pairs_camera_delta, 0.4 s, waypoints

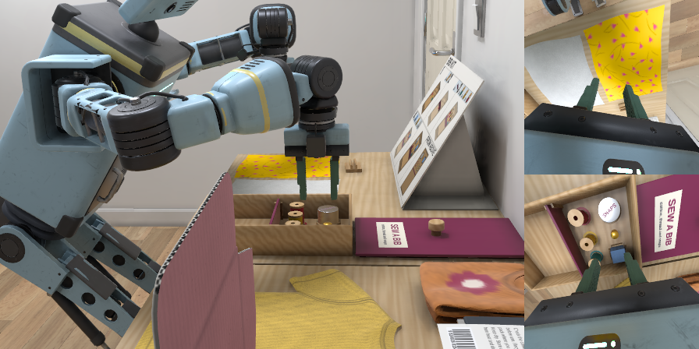R 102 32 1130, 5 95 29, 99 -1 -14, 44. L 35 -163 1558, 5 95 30, 59 -27 76, 44. Base. Camera 467, -5 -95 -29

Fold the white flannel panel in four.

R: position x=-64 y=-56 z=+138 rotation rx=+0.1 ry=+2.4 rz=+1.2 | L: position x=+8 y=+30 z=-36 rotation rx=+1.2 ry=+27.1 rz=+8.4 | base forward=+0 left=+0 turn_left=+0.0
